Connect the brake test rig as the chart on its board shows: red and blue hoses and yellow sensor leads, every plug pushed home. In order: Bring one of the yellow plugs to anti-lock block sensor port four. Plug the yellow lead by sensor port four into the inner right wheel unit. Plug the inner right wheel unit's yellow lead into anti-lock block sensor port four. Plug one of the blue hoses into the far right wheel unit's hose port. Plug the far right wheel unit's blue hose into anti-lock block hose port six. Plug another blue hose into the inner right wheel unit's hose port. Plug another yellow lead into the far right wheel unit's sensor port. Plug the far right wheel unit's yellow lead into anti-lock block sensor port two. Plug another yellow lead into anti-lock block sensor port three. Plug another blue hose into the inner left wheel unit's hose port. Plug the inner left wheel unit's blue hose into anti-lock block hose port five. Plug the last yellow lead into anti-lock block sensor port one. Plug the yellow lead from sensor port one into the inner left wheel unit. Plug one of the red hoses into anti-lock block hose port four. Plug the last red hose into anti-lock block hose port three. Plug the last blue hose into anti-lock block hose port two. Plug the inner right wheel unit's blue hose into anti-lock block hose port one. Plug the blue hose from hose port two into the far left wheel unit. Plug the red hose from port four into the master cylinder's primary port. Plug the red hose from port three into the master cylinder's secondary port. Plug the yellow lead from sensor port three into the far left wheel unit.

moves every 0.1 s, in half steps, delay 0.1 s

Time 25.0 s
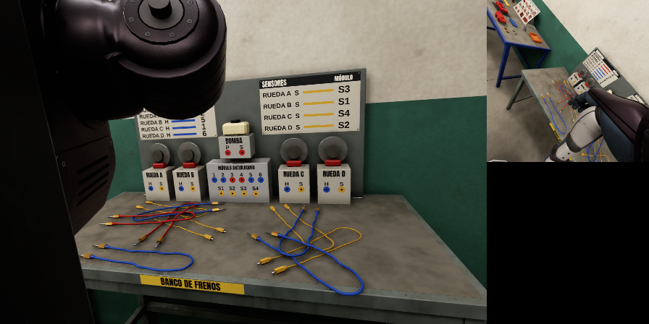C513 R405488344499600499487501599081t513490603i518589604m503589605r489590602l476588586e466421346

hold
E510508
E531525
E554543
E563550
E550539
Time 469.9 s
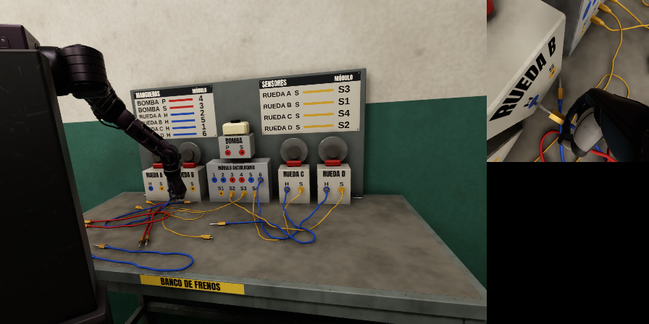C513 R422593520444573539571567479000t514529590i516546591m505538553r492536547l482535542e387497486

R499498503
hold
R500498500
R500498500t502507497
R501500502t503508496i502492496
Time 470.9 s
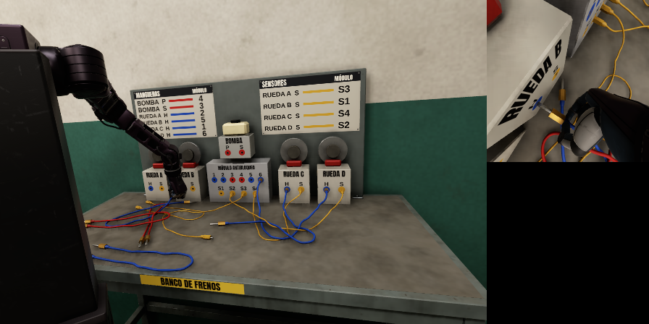C513 R422593521444573539571567479000t515530590i516546592m505538553r492536547l482535542e388497486

Rt502514493
hold
R501498497
R502496499
R504492498t502514492i503486491
R504492500
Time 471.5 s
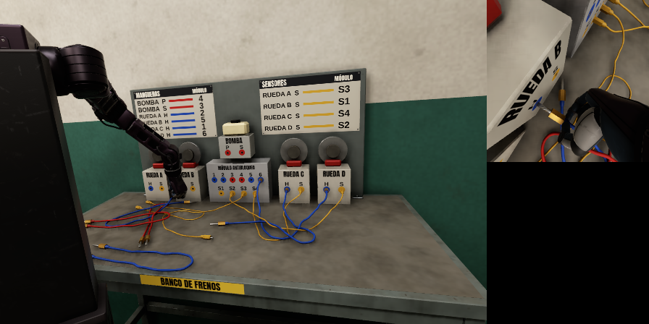C513 R422593521444573539571567479000t514530591i516546592m505538553r492536547l482535542e388497486

R504492500
R503494501
R501496502
R499498503
R499498503
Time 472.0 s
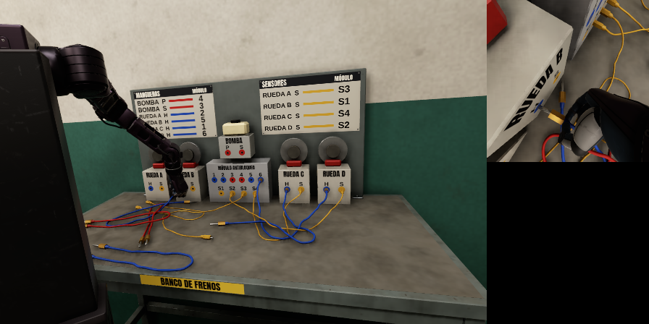C513 R423592522444573539571567479000t514530591i515546592m505538553r492536547l482535542e389497487

R500498504
hold
R500498506
R499498498
hold
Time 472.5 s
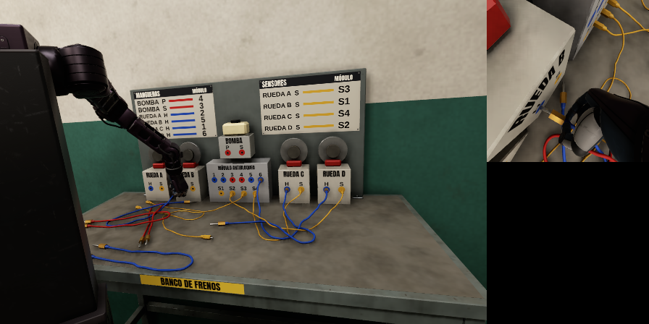C513 R423592523444573539571567479000t513530591i515546592m505538553r492536547l482535542e389497487

hold
hold
hold
hold
R499500498502504499500
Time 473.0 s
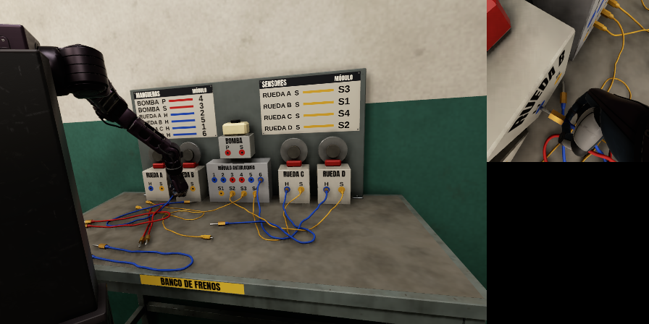C513 R423592523444573539571567479000t514530591i516546592m505538553r492536547l482535542e389497487

R499500498506506498500
R499498498507508497500
R499498498509508496500
R500500500510508498500
R500500500508508499500
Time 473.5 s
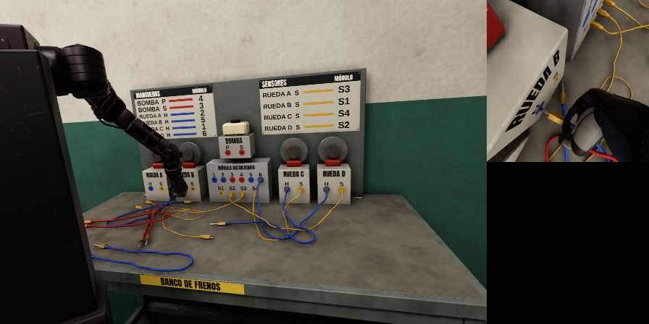C513 R423592523447572545572566478000t514530591i516546592m505538553r492536547l482535542e387497486

hold
R502498499502502499500
hold
hold
hold
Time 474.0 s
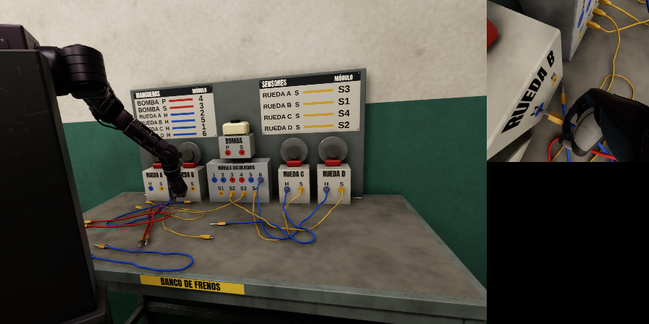C513 R423592523449570550571567478000t513530591i515546592m505538553r492536547l482535542e386497486

R500498504t503516491i503485490
R500498506
R500498506
hold
hold
hold
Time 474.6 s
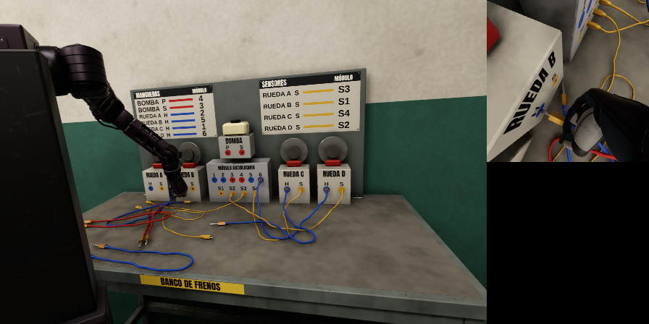C513 R424592523449570550571567478000t512530591i516546592m505538553r492536547l482535542e387498486

hold
R499500509
R501500513
hold
hold
hold
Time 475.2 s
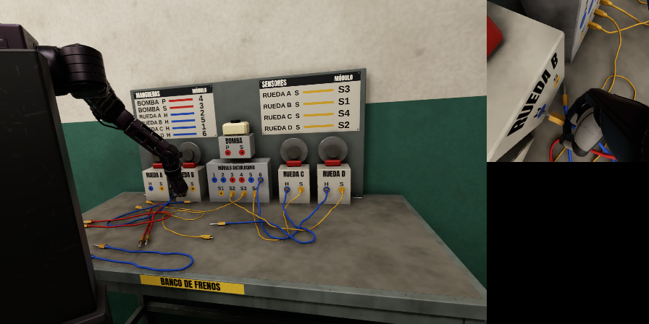C513 R424592524449570550571567478000t512530591i516546592m505538553r492536547l482535542e387498486

hold
hold
hold
R499500509
R499498513
R500498515
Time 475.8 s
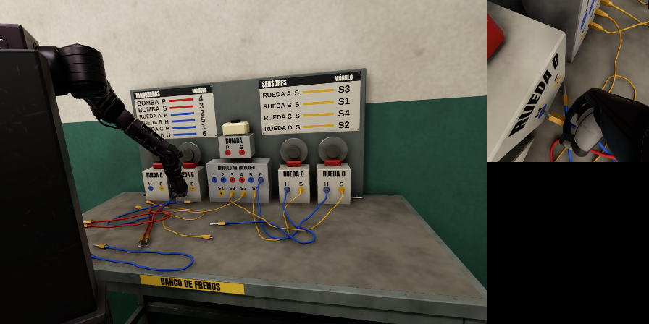C513 R424592524449570550571567478000t512530591i516546592m505538553r492536547l482535542e387498486

R500500511
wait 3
R502500514
R500498517
R500498517
hold
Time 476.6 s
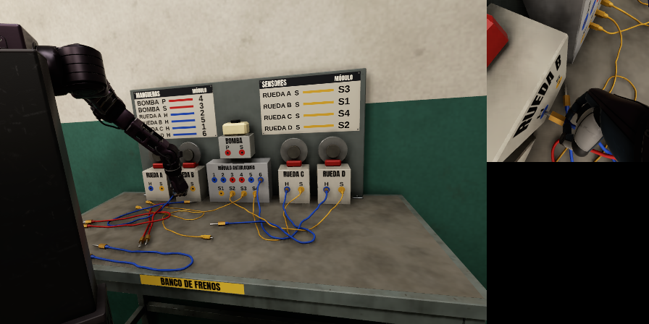C513 R424591525449570550571567478000t512530591i516546592m505538553r492536547l482535542e388497486

hold
hold
hold
hold
R501498513
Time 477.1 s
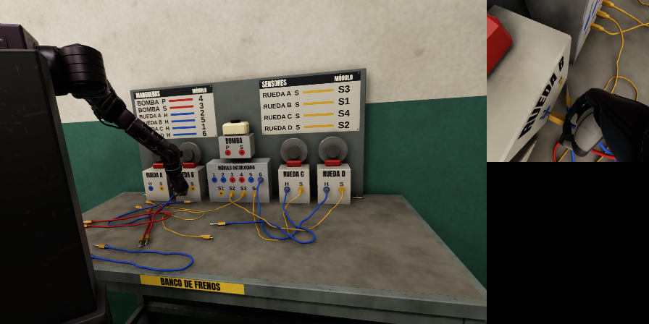C513 R424591526449570550571567478000t512530591i516546592m505538553r492536547l482535542e388497486

R500496517
hold
hold
R499498509
hold
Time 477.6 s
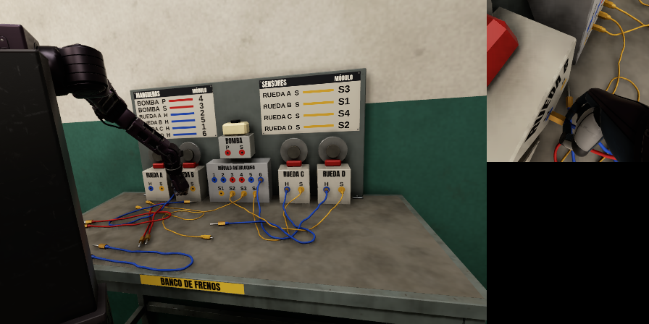C513 R424591527449570550571567478000t512530591i516546592m505538553r492536547l482535542e389497487

hold
R500498511
R499496513
R499496513
hold
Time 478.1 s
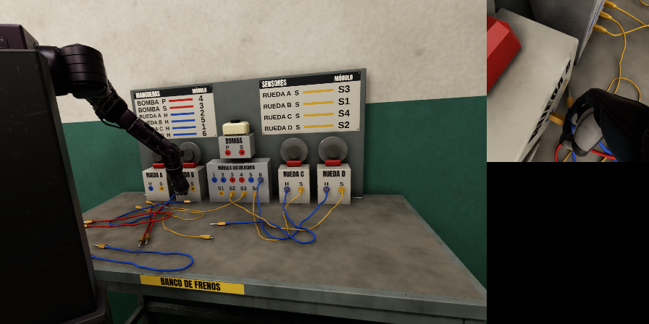C513 R425591528449570550571567478000t512530591i516546592m505538553r492536547l482535542e389497487

hold
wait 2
R499498513
R500498515
hold
hold
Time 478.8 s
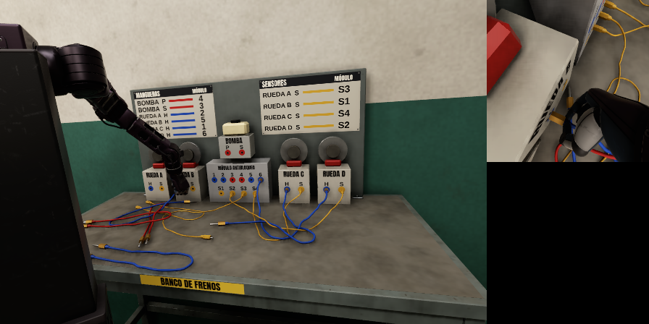C513 R425591528449570550571567478000t512530591i516546592m505538553r492536547l482535542e389497487

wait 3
R497498510
R498498505
R496498502
R494500496
R495500493
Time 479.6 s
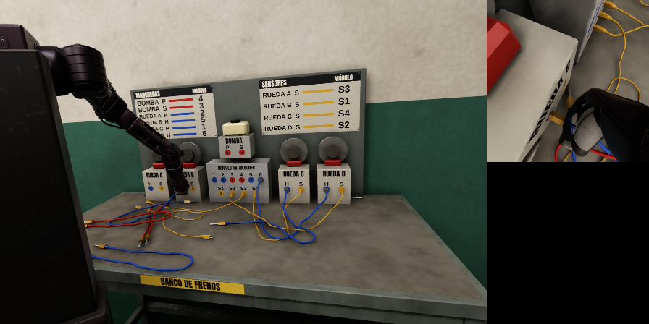C513 R425591528449570550571567478000t512530591i516546592m505538553r492536547l482535542e389497487

R494498491
R494498491
hold
R496498491
hold
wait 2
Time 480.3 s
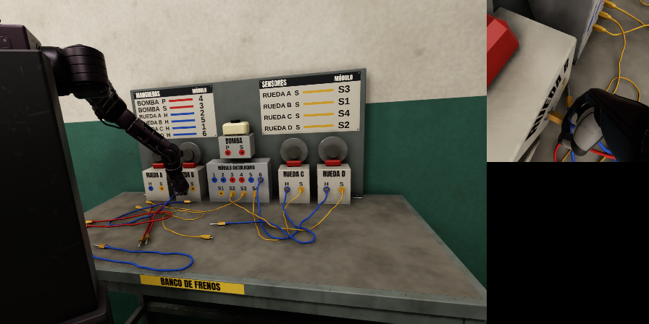C513 R424591527449570550571567478000t514530591i516546592m505538553r492536547l482535542e388497486

hold
R497498497t502514491i502486490r500500501l500500501
R497498499t501506496i501496495m500499504r500498502l501498502
Rt500496500i499507499m500500505r500499504l501497504
Rt500492500i498510500m500498507r500499505l501498506
R499500498t500490500i498511500m500499506r500499504
Rt500493500m500500505r500500502l500500503
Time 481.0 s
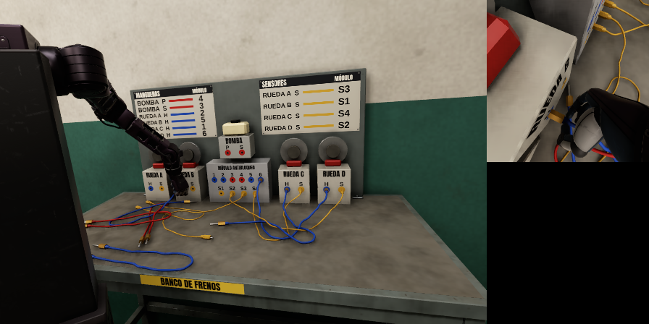C513 R424591527449570550571567478007t514526591i515553592m505536559r492534551l483533547e388497486

Rt500498500i500502500r500500502
Rr500500502l500500501
hold
Rr500500502
R500496496
R506488489
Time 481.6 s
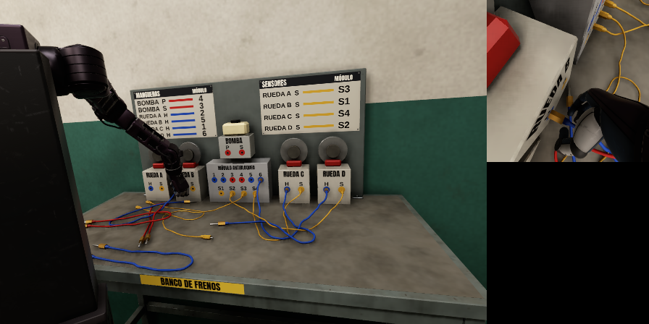C513 R424591528449570550571567478013t514522591i515557592m505537563r492534555l482533550e388497486

R511480478
R514474466502496495500
R515472457506490487500
R511472452507486480500e460496486
R506474452507482475500e458498482
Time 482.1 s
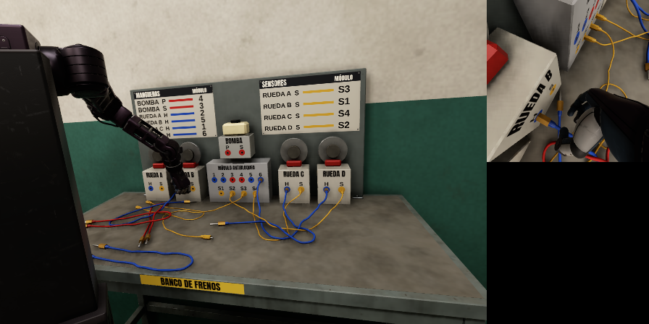C513 R428586521451572549576563483013t514522591i515557592m505537563r492534555l482533550e385495486

R504482457508482473500e460504482
R505490464508480473500e464512480
R502494473505478476500e471514482
R500494483504476479500e478514483
R498498486504474479500e483514485
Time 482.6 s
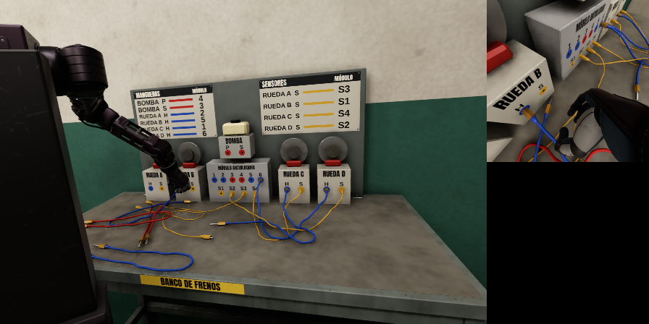C513 R429583512459579546589545501013t514522591i515557592m505537563r492534555l482533550e375496481

R499500487505474481500e486516486
R499500487503474481500e488516487
R498498490503472481500e488516487
R498500490503472480500e488518486
R500502489503474480500e490520487
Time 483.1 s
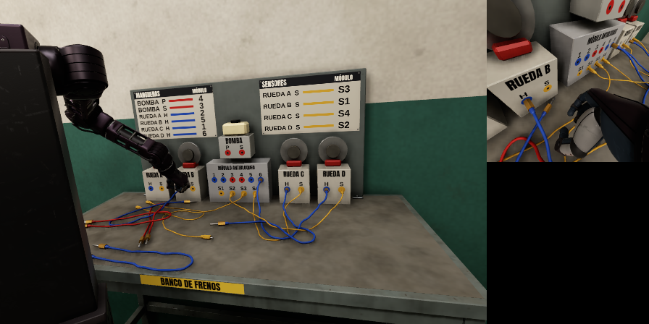C513 R430583509463584539593529524013t514522591i515557592m505537563r492534555l482533550e371500477

R499504492503474481500e492520486
R497504493503474481500e495520487
R498504494503474481500e495518487
R498508494503472481500e497520488
R498510494503472481500e499522487
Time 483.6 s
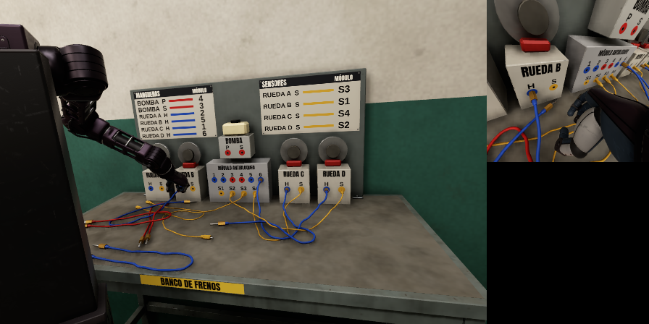C513 R430584508469589533589515544013t514522591i515557592m505537563r492534555l482533550e369505474

R496510495503474481500e499522487
R498508496504480483500e501518491
R499508498504484488500e502514495
hold
hold
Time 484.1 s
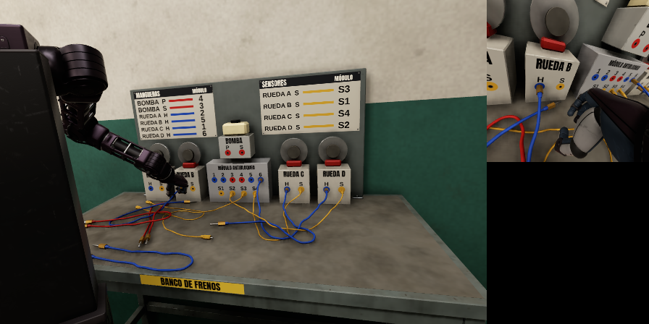C513 R430587507476592530579500562013t514522591i515557592m505537563r492534555l482533550e369509471

R499498498500500500500
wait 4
R500500500
hold
hold
hold
Rt503501501i499503501
Rt521512502i499515507m499501513r500499506l500500501
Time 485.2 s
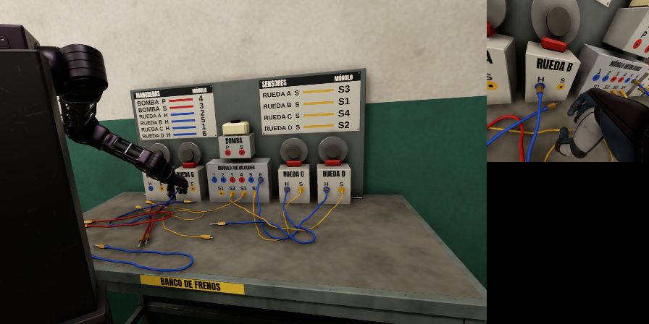C513 R430587508476592530578500562013t514522591i515557592m505537563r492534555l482533550e369510471

Rt536528496i501536506m498522537r499507528l499500512
Rt538542484i505554492m498566538r496542545l492520535
Rt521549473i507544486m499584515r494579527l485554531
Rt498543472i507527484m500572487r495581499l484565512
Rt491527482i505510492r496552481
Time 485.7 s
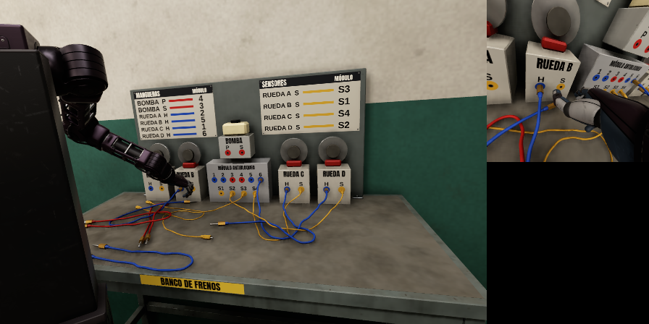C513 R430587508476592530578500562030t559568575i519613588m503606603r488588601l473564588e369510471

Rt493511493i503503498m501511490l497517492
Rt496499504i502496505m500481512r500497503l500504498
Rt494490512i502484514m500433515r503455518l502485508
Rt486485515i502480515m501410483r505418499l510449503
Rt482484511m501430452r506422464l514436477
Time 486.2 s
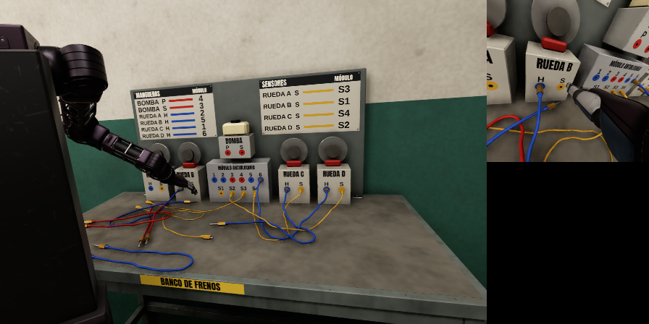C513 R430587508476592530578500562005t546580571i524610592m503585606r487595599l468588583e369510471

Rt485489505i501491505r507454451l511453460
Rt490493503i500492504l506483465
Rt497498501m500500493r499499486l503499486
Rt499498501m500500498r499501494l501501496
R502498499500496500500t500499500l501501497
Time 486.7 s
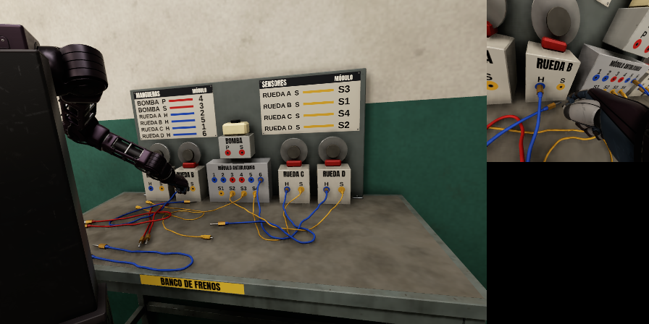C513 R430587508476592530578500562000t528567580i525593602m505533554r492531552l481531548e369510471

R503500501500490500500t500499500e511502506
R504502505502482499500e522504513
R504506509502474499500e534506519
R507510512504470498500e541508522
R507512512504468498500t499500500e545510521
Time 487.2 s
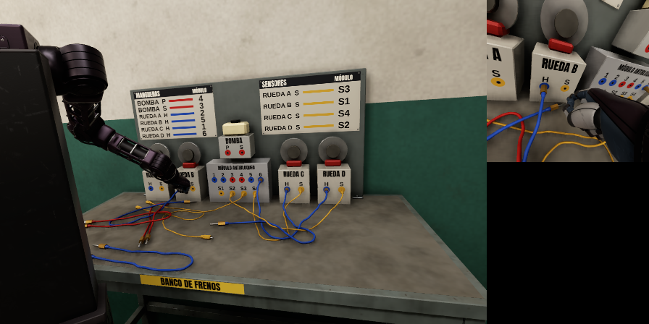C513 R431588509472592527569499573000t528566580i524592602m505534554r491532549l482532545e373511474

R505514511502466499500e546510518
R503516512502466499500e546516514
R501522513504468500500e538530498
R498528512504468498500e531544485
R495532509502470499500
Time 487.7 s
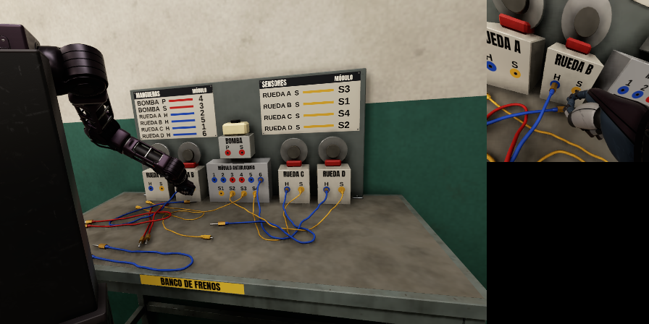C513 R432593513466592520545497589000t527566580i524592602m505534554r491532549l482532545e384515477

R492528507502476499500
R495518504502486499500
R496508502502494499500
hold
hold
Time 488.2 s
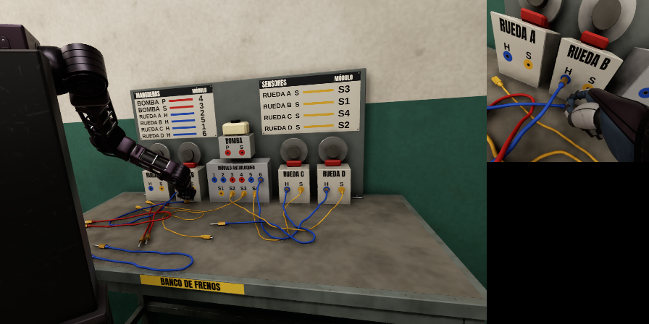C513 R432598515464592516531496595000t527566580i524592602m505534554r491532549l482532545e388522474

hold
R497500499
R497502499
R496504500
R494506502501500502500
R494508502
R494508502
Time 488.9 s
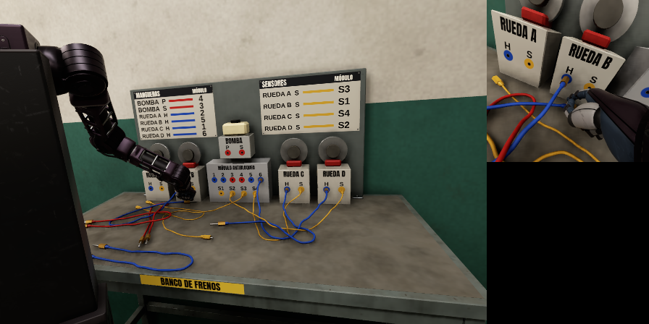C513 R431599515464592516531495595000t527566580i524592602m505534554r491532549l482532545e388522474

R494508500
R494508500
R494508500
R496508500
R495508498
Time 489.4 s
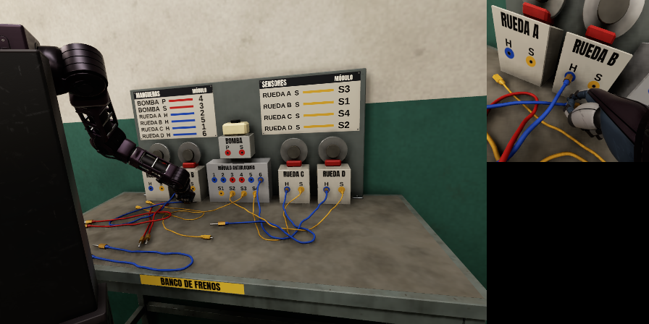C513 R430601516463592516531495595000t527566580i524592602m505534554r491532549l482532545e389523473

R495508498
R494508500
R496506500
hold
Ri500501500
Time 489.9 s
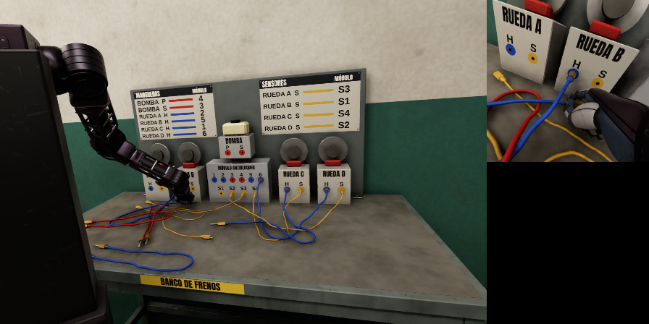C513 R429604516464592516531495595000t527566580i525593602m505534554r491532549l482532545e389524472

R497500499
Ri499499500
Ri499499500
hold
R502498495
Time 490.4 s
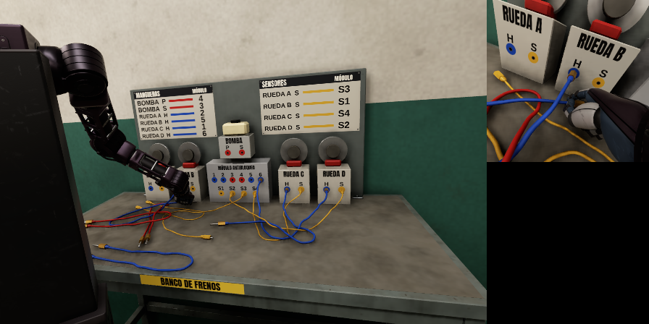C513 R429604516464592516531495595000t527566580i524592602m505534554r491532549l482532545e389524472

R506498493
R511498489500502500500
R513498484
R514498481502502499500
R514500481502504499500e509502501
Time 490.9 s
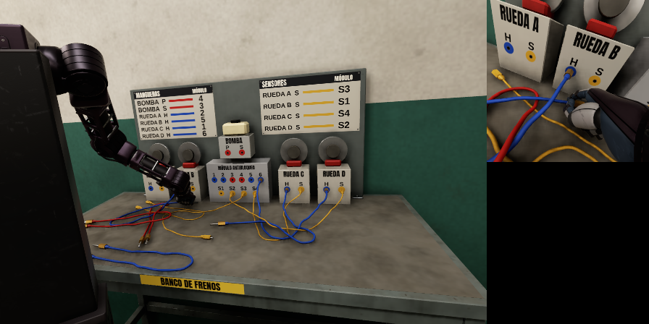C513 R430604515464592517532496595000t527566580i524593602m505534554r491532549l482532545e390525472

R517500482500506500500
R518498486500506500500
R519498484500506500500
R517498482500506500500
R515498483500506500500
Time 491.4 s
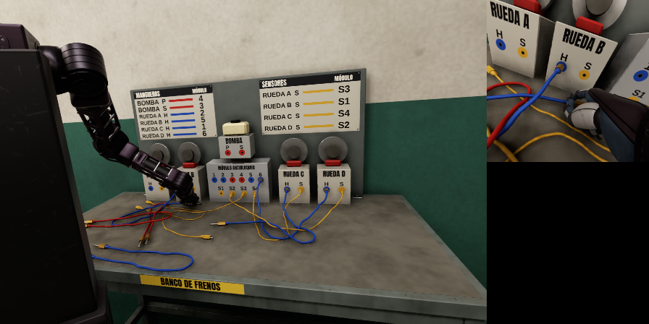C513 R435604511465592519536495593000t527566580i524593602m505534554r491532549l482532545e391526472

R512498482500506500500
R510500481500510500500
R505500481500512500500
R501500480500514500500
R499498477500516500500
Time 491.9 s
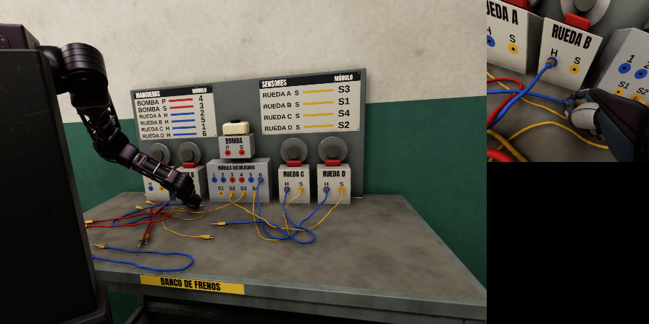C513 R438604506466592521543495590000t527566580i524593602m505534554r491532549l482532545e391527471

R500498478500514500500
R498500484500512500500e493494503
R498500490
hold
hold
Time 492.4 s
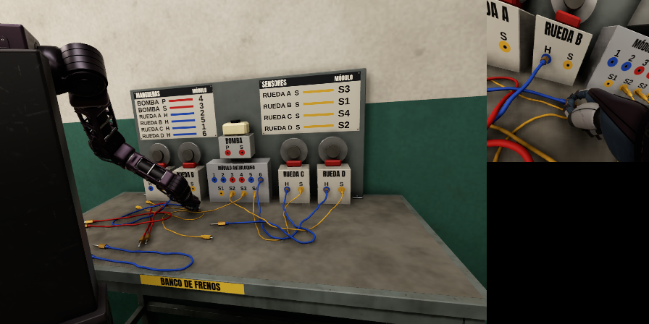C513 R438604502468592525553495585000t527566580i524593602m505534554r491532549l482532545e389526471

R497500499
hold
R497494499
R498484501499502498500
R499472503498506501500
R501464502498510501500
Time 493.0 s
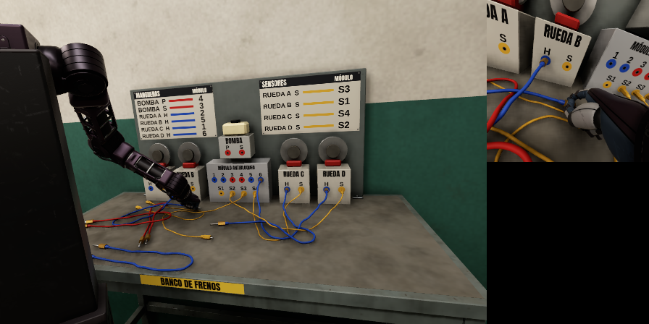C513 R438602502469592525553495584000t527566580i524593602m505534554r491532549l482532545e388525471

R503460501497514503500
R503464501499522503500e486462523
R503468501499530503500e486460523
R506474500500532504500e487462520
R507476497500532504500e492464516
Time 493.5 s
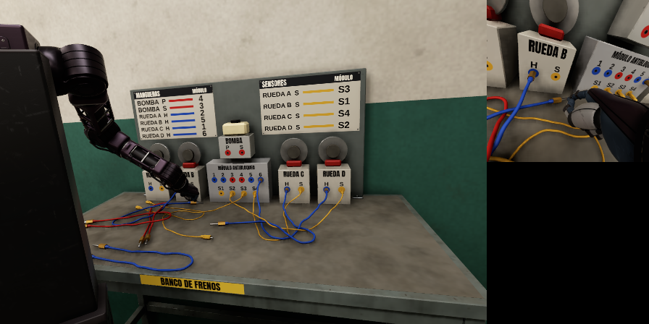C513 R439594503472591529568498573000t527566580i524593602m505534554r491532549l482532545e384517476

R509482496502532504500e493468516
R510486498501530502500
R510492498501524502500
R507494497501518502500
hold
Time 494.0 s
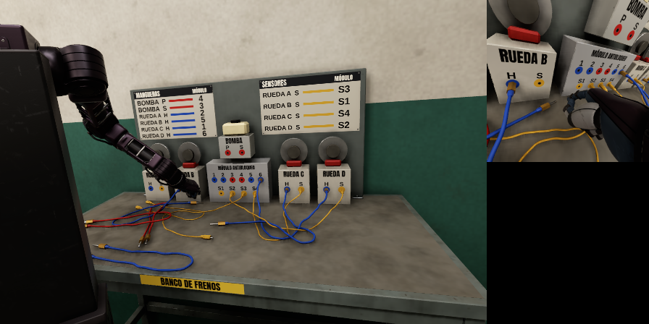C513 R442590503477590536584500554000t527566580i524593602m505534554r491532549l482532545e382510479

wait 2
Rt500499501i500499500
Rt500490511i498499501m500500501
Rt496466524i494498501m500501503r500500501l500500501
Rt491442525i492497502m501502506r500501503
Rt488441515i492497501m501501505r500502505l500501503
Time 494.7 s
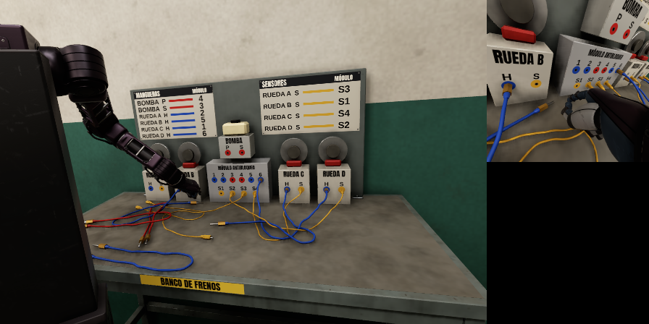C513 R442590503478590537585500552000t527561585i523592602m505534554r491532549l482532545e382509480

Rt488451502i494498501m500502506
Rr500501503
Rr500500502l501500502
hold
R497498499500502500500t500506500i500493501r500500501
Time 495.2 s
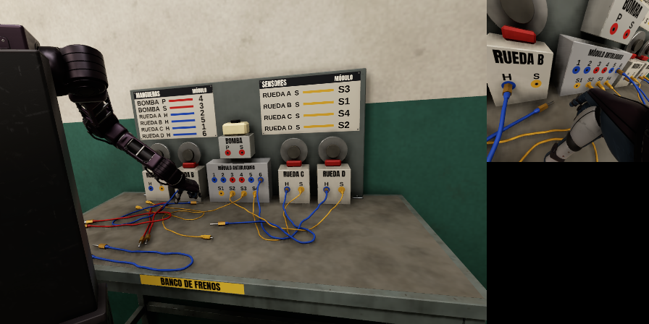C513 R442590503478590537585500552059t513491604i513589604m505536562r491534555l481533549e382509480

R499498503500510500500t500512497i500489497
R500500506499518503500t500515490i500486491
R499502509500526504500t500513487i500487487
R502504510502530504500t500510490i500490490
R503504514502534504500t500502499i500499500e505478511
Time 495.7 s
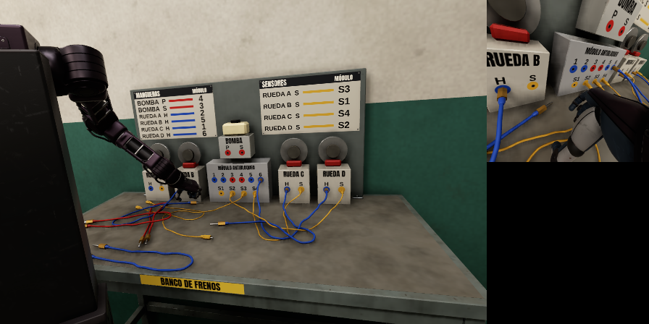C513 R442590504480590538590502543036t513506596i513572597m505536563r492533556l482533550e382506481

R502504514502534504500t500506499i500495499m501500498r500500498l500500499e505478511
R502504516502534504500t500503498i500498498m501500500r500501500l500500501e504480509
R502506516502534504500t500501497i500498497
R501506519501534502500t500501498i500499499m500500501r500500501l500500501
R502508521502534499500
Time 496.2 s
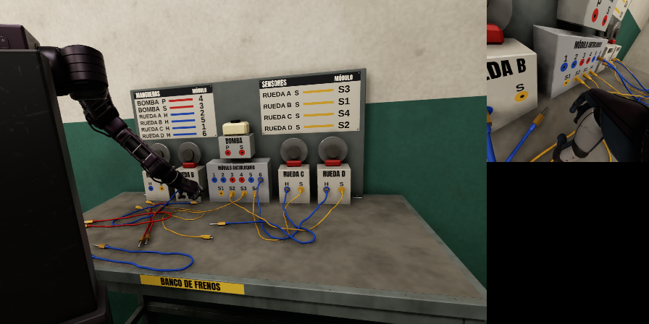C513 R443592508489589544599505514026t513513591i513566592m506536562r492534555l482533550e382502483

R502508521501534497500
R503510523503534497500
R502512525503534497500
R500514526501534497500
R498514527501534497500
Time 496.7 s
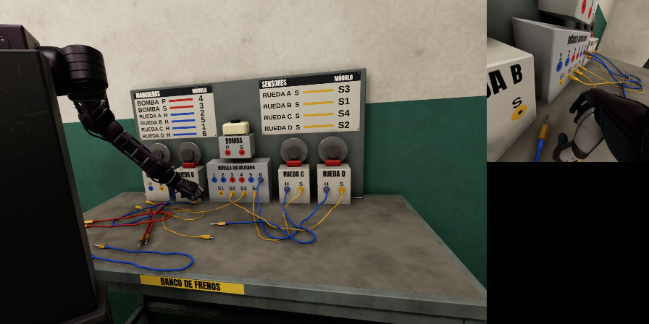C513 R444594515504588547599503485025t513514590i513565592m505536563r492534556l482533550e379506479

R497514525501532497500
R497512520501526497500
R499506513501518497500
R500502504
hold
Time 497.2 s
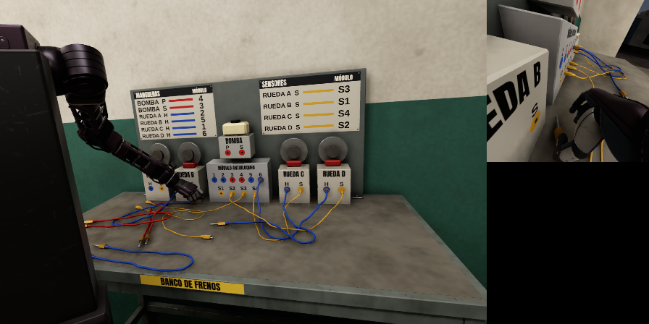C513 R444598521517588545592502461025t513514590i513565592m505536563r492534556l482533550e380516474

hold
R499498498
hold
R498500501502498499500
R496500502502496499500e504496505
R497502503500492500500
R498504505500490500500
